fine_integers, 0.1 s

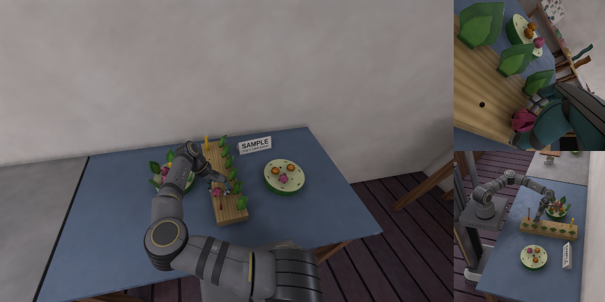R 425 82 64, -19 7 -98, -34 -94 0, 46, tips 12 10 104, 18 69 106, 3 69 105. Base. Camera 17 142 743, 66 -15 -73, -23 -97 0
42536,8168,6366,-30389,5394,3073,4594,1245,1022,10442,1776,6879,10564,331,6872,10515,0,0,0

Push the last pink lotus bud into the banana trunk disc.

42545,8172,6383,-30388,5391,3069,3537,1245,1617,10442,1776,6383,10564,331,6354,10515,22,0,1
